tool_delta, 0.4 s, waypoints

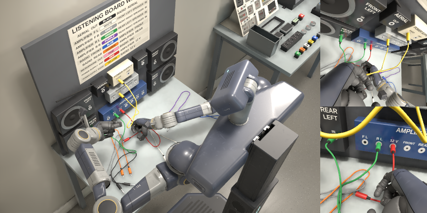R -94 1519 1001, -41 86 -30, -59 0 81, 12, tips 17 27 107, 18 66 107, 7 43 74, -10 40 66, -21 39 60. L -142 1223 870, 89 21 41, 43 -68 -59, 12, tips 18 -28 107, 17 -67 108, 6 -43 74, -10 -40 66, -22 -39 59. Base. Camera 1571, 2 79 62, 100 -2 0

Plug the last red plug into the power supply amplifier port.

R503501534500500500501t500500499i500500500m500500500r500500500l500500500 L499500500500500500501t500501500i500500500m500500501r500500500l500500500 B500500500
